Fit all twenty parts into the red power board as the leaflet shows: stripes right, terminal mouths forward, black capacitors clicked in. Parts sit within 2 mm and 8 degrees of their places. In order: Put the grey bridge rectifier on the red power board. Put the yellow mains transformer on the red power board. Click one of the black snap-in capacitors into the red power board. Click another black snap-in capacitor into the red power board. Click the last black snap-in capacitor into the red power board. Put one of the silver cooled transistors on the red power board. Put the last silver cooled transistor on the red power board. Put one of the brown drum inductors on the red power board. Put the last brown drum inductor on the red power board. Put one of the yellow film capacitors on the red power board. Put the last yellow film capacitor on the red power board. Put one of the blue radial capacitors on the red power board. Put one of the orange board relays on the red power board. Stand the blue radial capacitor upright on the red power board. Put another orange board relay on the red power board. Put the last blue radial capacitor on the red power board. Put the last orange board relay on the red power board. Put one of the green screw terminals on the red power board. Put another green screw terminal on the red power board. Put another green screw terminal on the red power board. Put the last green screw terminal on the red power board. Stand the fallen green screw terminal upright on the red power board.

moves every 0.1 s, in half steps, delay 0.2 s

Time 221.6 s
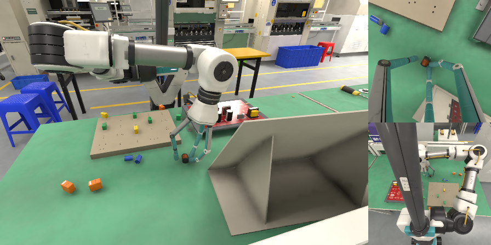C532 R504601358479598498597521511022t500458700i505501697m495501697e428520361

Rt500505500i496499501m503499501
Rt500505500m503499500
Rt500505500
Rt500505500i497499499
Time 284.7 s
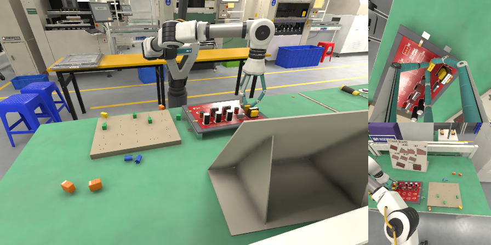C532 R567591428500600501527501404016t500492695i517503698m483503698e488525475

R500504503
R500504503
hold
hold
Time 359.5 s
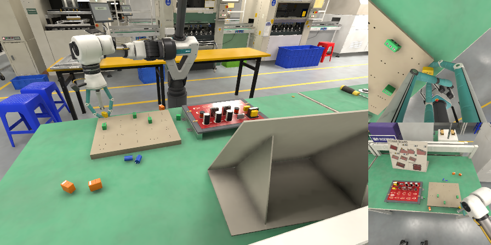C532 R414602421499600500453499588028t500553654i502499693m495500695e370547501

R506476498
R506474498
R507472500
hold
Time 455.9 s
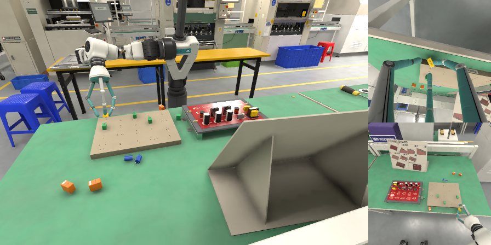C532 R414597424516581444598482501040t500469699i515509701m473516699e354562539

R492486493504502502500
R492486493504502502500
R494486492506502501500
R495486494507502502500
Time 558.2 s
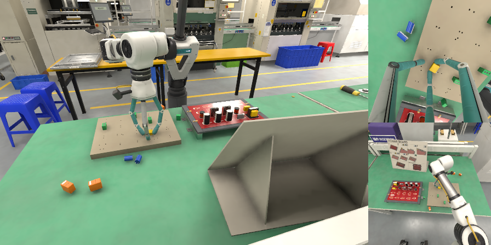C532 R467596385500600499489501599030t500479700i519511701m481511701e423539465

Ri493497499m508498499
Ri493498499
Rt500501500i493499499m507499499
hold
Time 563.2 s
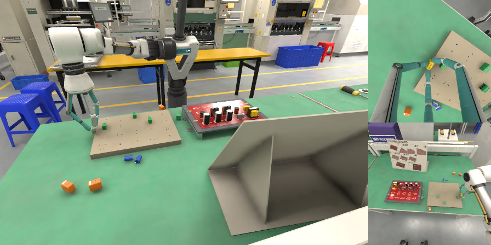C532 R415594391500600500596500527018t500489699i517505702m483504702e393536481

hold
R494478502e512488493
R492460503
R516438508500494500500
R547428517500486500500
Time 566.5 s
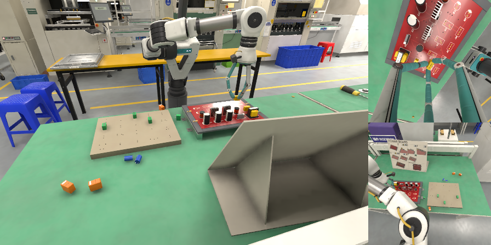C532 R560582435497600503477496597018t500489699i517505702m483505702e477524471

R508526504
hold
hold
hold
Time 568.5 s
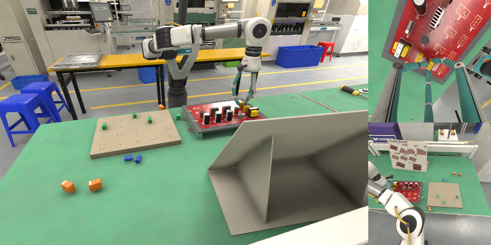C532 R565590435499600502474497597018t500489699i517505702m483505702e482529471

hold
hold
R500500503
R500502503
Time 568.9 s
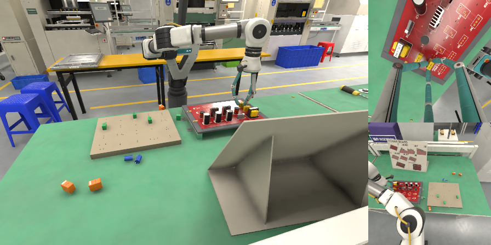C532 R565590435499600502474497597018t500489699i517505702m483505702e481529471

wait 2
Rt500496500i507504500m493504500
Ri511506500m489506500
Ri511507500m489507500
Ri505504500m495504500
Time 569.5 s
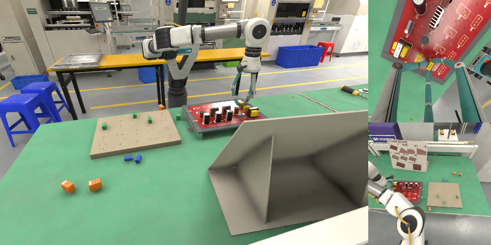C532 R565590435499600502474497597022t500487699i519506702m481506702e481529471

R502496503500500500500i497501498m503501498
Ri494500498m506500498
Ri495500498m505500498
Ri498501499m503501499
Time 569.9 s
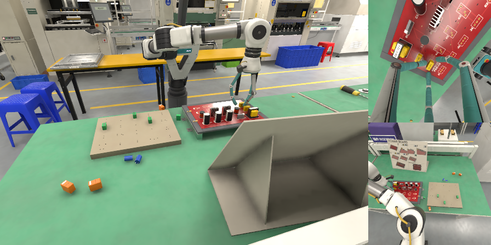C532 R565591435499600503474497597034t500485699i525511701m475511701e481529470

R500498503i499501499
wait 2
R500480503t500490500i501501500m499501500
R498458504t500484500i506503500m494503500
R488430501t500482500i509506500m490506500e507468512
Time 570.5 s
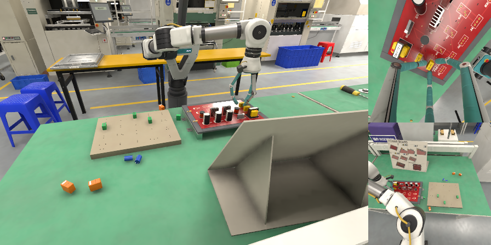C532 R565591435499600503474497597030t500485699i521512699m479512700e481529470

R469418498i508505500e491462509
R427430489500502500500t500495500e445466493
R386454479e399480477
R357478474500504500500e366492472
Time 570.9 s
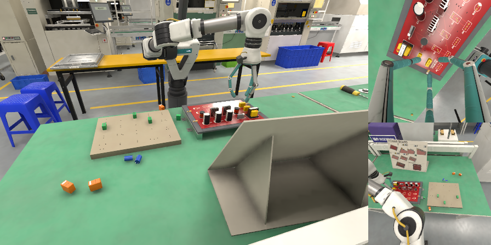C532 R562581435499600502474497597057t500465699i530517700m470518700e481525472

R346490472498504501500e356500476
R342494474498504501500e357506484
R342494474498506501500e358512492
R341496473e361516500
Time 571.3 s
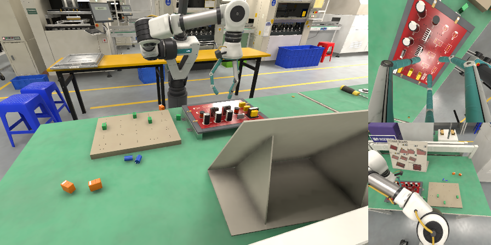C532 R540577430499600502476498597058t500465699i530518700m469518700e461522468

R340496471500506500500e367514508
R338496472498506501500
R341498473
R348504475498504501500e389524522
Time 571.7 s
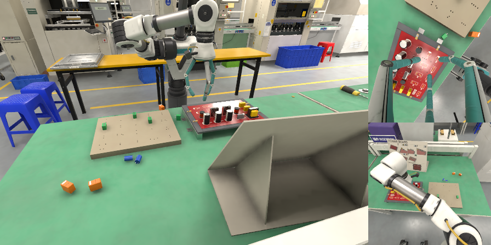C532 R514576424500600501479499598058t500465699i530518700m469518700e438523467

R358512475e401526523
R383522479500504500500e418530520
R412532485e439530515
R447540492e461526508
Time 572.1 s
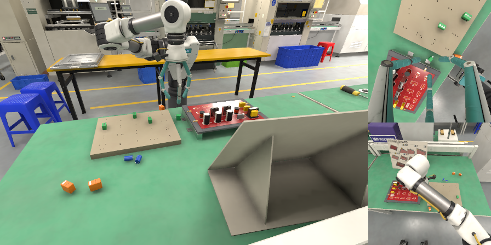C532 R490577419500600500481500598058t500465699i531518700m469518700e418526470

R475540496e480522503
R493526500e492518499
R500514503
hold
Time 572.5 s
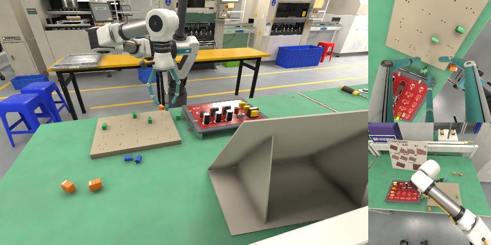C532 R481584417500600500482500598058t500465699i531518700m469518700e410530473

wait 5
R501496502
hold
hold
R502496503 B502498500
B509492500
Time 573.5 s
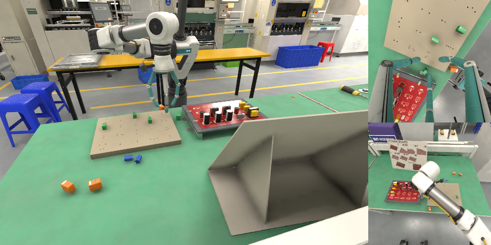C532 R481585417500600500482500598058t500465699i531518700m469518700e409531473

B519483500
R496500498500500500500 B529473500
B536466500
R494498499 B542461500
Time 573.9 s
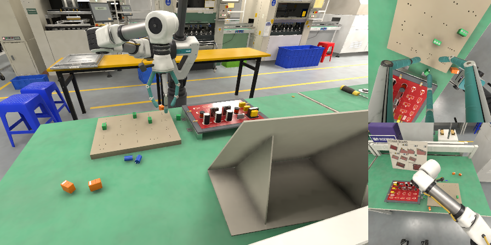C532 R480584413499600500482500598058t500465699i531518700m469518700e407531468

B546459501
B547458501
B545460500
B542463500
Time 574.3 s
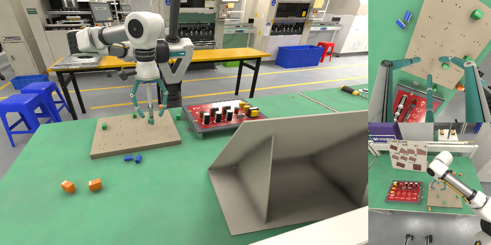C532 R469585391500600500482500598058t500465699i531518700m469518700e396531447

B536468500
B528475500
B519483500
B509492500
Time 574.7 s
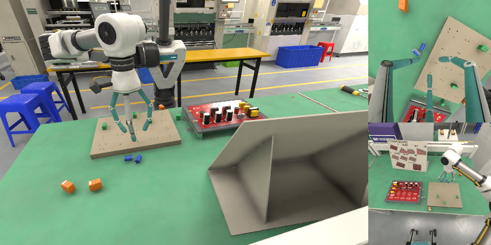C532 R458585369500600500482500598058t500465699i531518700m469518700e387531424

hold
hold
hold
hold
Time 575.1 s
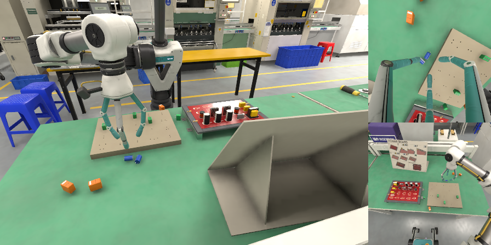C532 R456585363500600500482500598058t500465699i531518700m469518700e385531418

hold
hold
hold
hold
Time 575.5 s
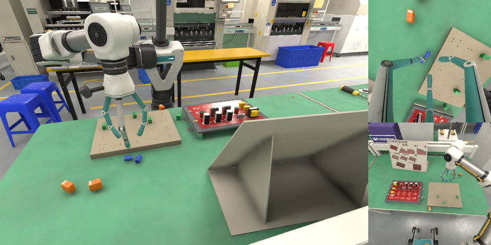C532 R456585363499600500482500598058t500465699i531518700m469518700e385531418

hold
R501510502
R501524502
R501540502
R501546502
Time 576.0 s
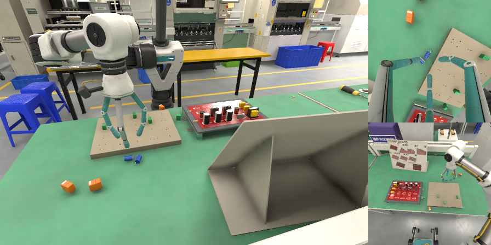C532 R456585363500600500482500598058t500465699i531518700m469518700e384531418

R501544502
R501534502
R501520502
hold
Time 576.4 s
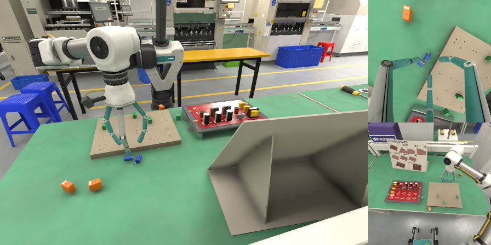C532 R456592363499600500482500598058t500465699i531518700m469518700e383535418

hold
hold
hold
Rt500497500i491494502m511494501
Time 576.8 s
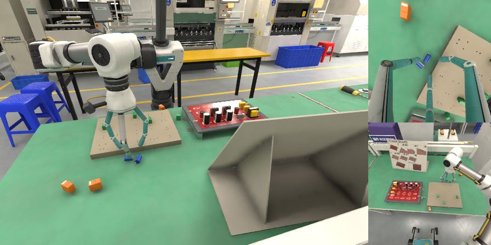C532 R456595363499600500482500598058t500465699i531518700m469518700e383536418

Ri487492499m513492499
Ri487492499m514492499
Ri485492497m514492497
Ri487493498m513492498
Ri487493498m513493498
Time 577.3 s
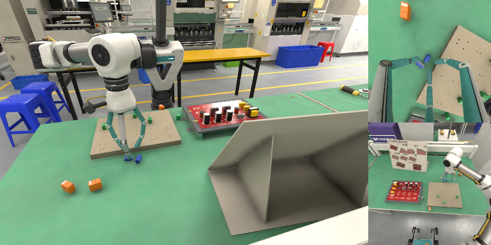C532 R456595363499600500482500598039t500462699i518510699m483510699e383536418

Ri490494498m510494498
hold
hold
hold
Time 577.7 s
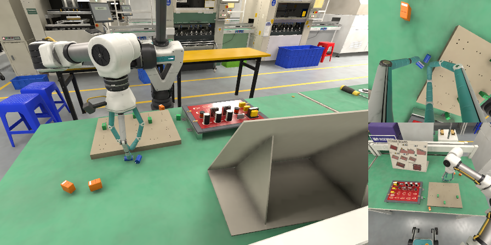C532 R456595363500600500482500598019t500462699i505502697m495502697e383536418

R498508501
R497518500499502498500
R497528500
R498528501e496514498
R501522502500500500500e499510498
R502516503e502504499
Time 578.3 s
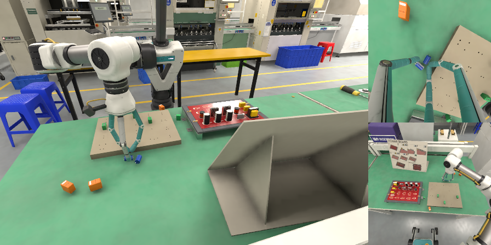C532 R456598363500600500483500599019t500462699i505501697m495501697e382537418

Re502504499
hold
hold
hold
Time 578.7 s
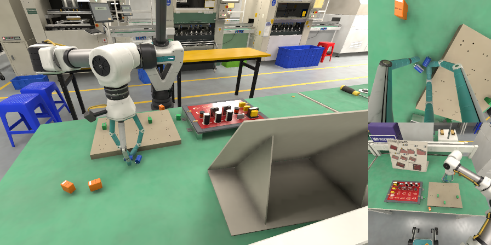C532 R456601363500600500483500599019t500462699i505501697m495501697e382538418

hold
hold
Rt500502500i501502502m499503502
Rt500505500i499501502m501501502
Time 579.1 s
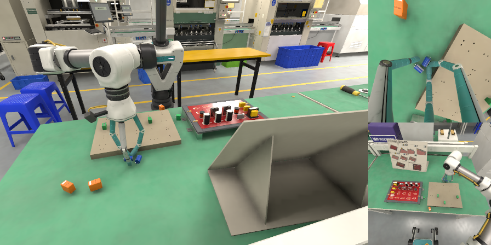C532 R456601363500600500483500599019t500462699i505501697m495501697e382538418

hold
Rt500505500i496498500m504498500
Rt500505500
Rt500505500
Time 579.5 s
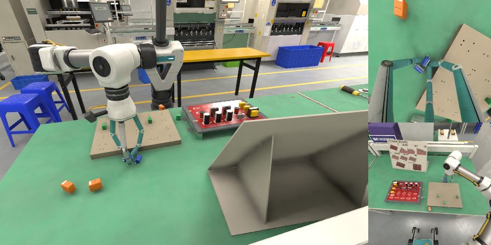C532 R456601363500600500483500599018t500466699i506503700m494503700e382538418

Rt500505500
Rt500505500
Rt500505500
Rt500505500
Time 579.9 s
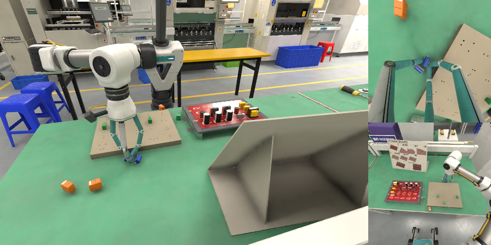C532 R456601363500600500483500599013t500472699i505502700m495501700e382538418

Rt500505498i491496496m509496496
Rt500511496i483491492m517491492
Rt500517494i475487487m524487487
Rt500516495i476487488
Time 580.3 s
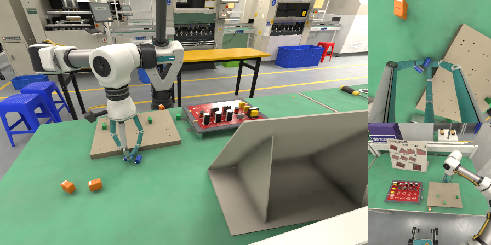C532 R456601363500600500483500599010t500476699i505502700m495502700e382538418

hold
hold
R501482502500504500500
R502470499500514500500
R503464490500536500500
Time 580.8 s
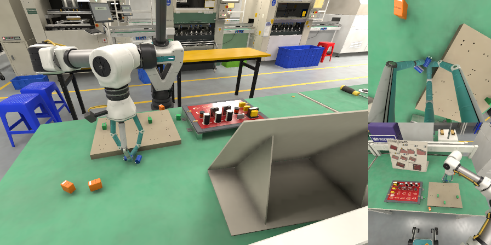C532 R456601363500600500483500599007t500478698i504501699m496501699e382538418

R506470481500562500500
R507480472500586500500e527486490
R508486470500602500500e529488489
R509488469500610500500e530486490
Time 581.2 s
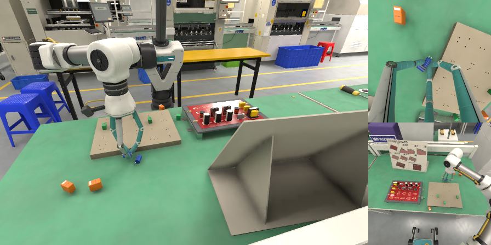C532 R456597361500600500499500600007t500478698i504501699m496501699e383536417

R508492470500614500500e529494489
R508494470500616500500e529494489
R507496472500616500500e527496490
R507496472500616500500e527490493
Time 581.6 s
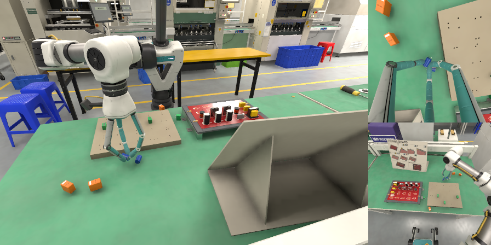C532 R457596356501600501554499584007t500478698i504501699m496501699e387534416

R507494472500618500500
R508496474500618500500
R508500474500618500500
R508500474500616500500e532498489
